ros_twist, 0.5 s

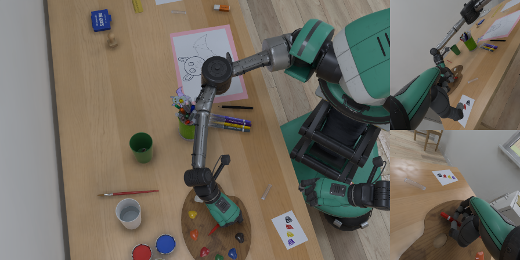R 633 -162 15, -5 1 -100, 14 99 0, 0, tips 18 35 107, 20 55 108, 6 45 63, -10 43 56, -22 42 51. L 488 29 153, 6 -25 -97, -25 93 -26, 39, tips 15 -10 116, 15 -84 117, 6 -43 74, -10 -40 66, -21 -39 60. Camera 1096 22 1496, -39 -26 -88, -55 84 0

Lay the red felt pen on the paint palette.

right_twist: {linear: {x: -0.002, y: 0.001, z: -0.014}, angular: {x: 0.00, y: 0.00, z: 0.00}}
right_gripper: {position: 0.000}
right_thumb: {thumb_x: 0.000, thumb_y: 0.000, thumb_z: 0.000}
right_index: {index_x: 0.000, index_y: 0.000, index_z: 0.000}
right_middle: {middle_x: 0.000, middle_y: 0.000, middle_z: 0.000}
right_ring: {ring_x: 0.000, ring_y: 0.000, ring_z: 0.000}
right_little: {little_x: 0.000, little_y: 0.000, little_z: 0.000}
left_twist: {linear: {x: 0.000, y: 0.000, z: 0.000}, angular: {x: 0.00, y: 0.00, z: 0.00}}
left_gripper: {position: 0.039}
left_thumb: {thumb_x: 0.000, thumb_y: 0.000, thumb_z: 0.000}
left_index: {index_x: 0.000, index_y: 0.000, index_z: 0.000}
left_middle: {middle_x: 0.000, middle_y: 0.000, middle_z: 0.000}
left_ring: {ring_x: 0.000, ring_y: 0.000, ring_z: 0.000}
left_little: {little_x: 0.000, little_y: 0.000, little_z: 0.000}
